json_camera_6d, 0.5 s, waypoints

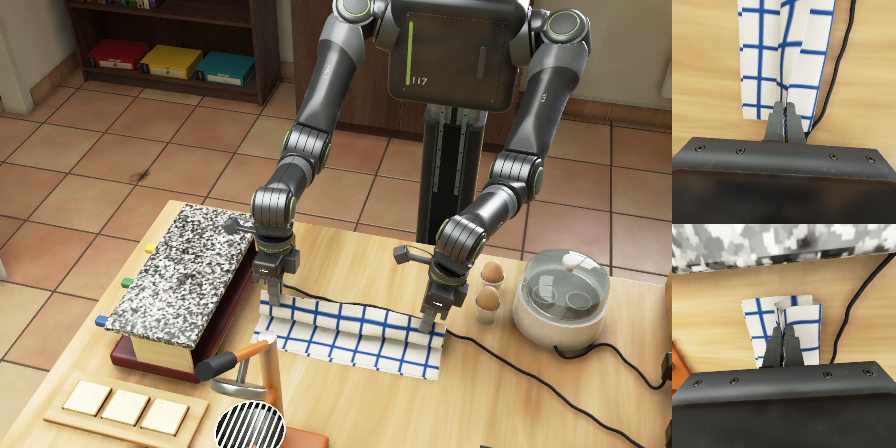R -116 141 1442, -3 82 57, 27 -54 80, 3. L 166 184 1385, -21 76 62, 26 -57 78, 3. Camera 2025, -1 -75 -66
{"right": {"position": [-0.116, 0.141, 1.442], "rotation": [-0.963, -0.172, 0.208, 0.269, -0.539, 0.798], "gripper": 0.003}, "left": {"position": [0.166, 0.184, 1.385], "rotation": [-0.943, -0.324, 0.079, 0.260, -0.567, 0.781], "gripper": 0.003}}

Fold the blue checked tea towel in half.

{"right": {"position": [-0.118, 0.162, 1.445], "rotation": [-0.963, -0.168, 0.212, 0.270, -0.575, 0.772], "gripper": 0.000}, "left": {"position": [0.162, 0.205, 1.389], "rotation": [-0.943, -0.323, 0.079, 0.260, -0.566, 0.783], "gripper": 0.000}}
